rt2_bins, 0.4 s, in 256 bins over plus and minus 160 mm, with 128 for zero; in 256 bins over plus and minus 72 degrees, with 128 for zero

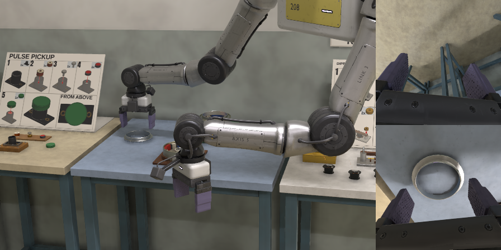R 262 -720 54, 0 0 -100, -70 72 0, 94. L 449 0 81, 0 0 -100, 0 -100 0, 94. Camera 1120 1227 710, -46 -84 -30, -87 49 -3

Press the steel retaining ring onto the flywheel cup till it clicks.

0 130 129 108 128 128 128 1 128 128 128 128 128 128 0
